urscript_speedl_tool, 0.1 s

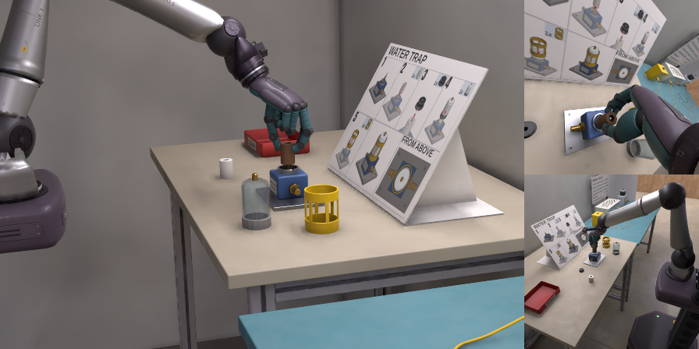R 36 386 1629, 0 100 0, 92 0 -38, 20, tips 14 28 124, 24 61 126, 6 64 125, -10 42 56, -22 42 51. Base. Camera 494, -1 26 96, 100 3 0

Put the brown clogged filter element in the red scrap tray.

speedl(in_tool([0.006, 0.001, -0.032, 0.00, 0.00, 0.00]), a=5)
rq_move(242)
set_thumb([0.000, 0.000, 0.000])
set_index([0.000, 0.000, 0.000])
set_middle([0.000, 0.000, 0.000])
set_ring([0.000, 0.000, 0.000])
set_little([0.000, 0.000, 0.000])
set_base([0.000, 0.000, 0.00])
